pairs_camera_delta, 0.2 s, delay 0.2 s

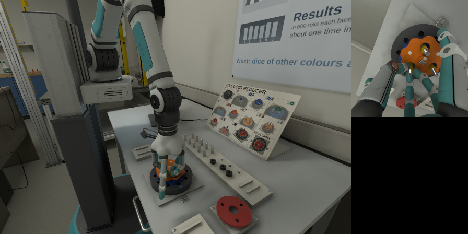R -18 184 536, 3 93 36, 99 -7 9, 8, tips 0 -11 146, 89 -29 145, 8 11 145, -7 9 146, -96 -31 142. Base. Camera 436, -3 -93 -37

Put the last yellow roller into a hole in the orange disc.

position x=+0 y=-5 z=-1 rotation rx=-3.1 ry=+0.6 rz=-1.2 grip=-8 thumb thumb_x=+0 thumb_y=+16 thumb_z=-10 index index_x=+0 index_y=+0 index_z=+0 middle middle_x=-8 middle_y=-10 middle_z=-8 ring ring_x=+8 ring_y=-11 ring_z=-9 little little_x=+0 little_y=+0 little_z=+0 | base forward=+0 left=+0 turn_left=+0.0
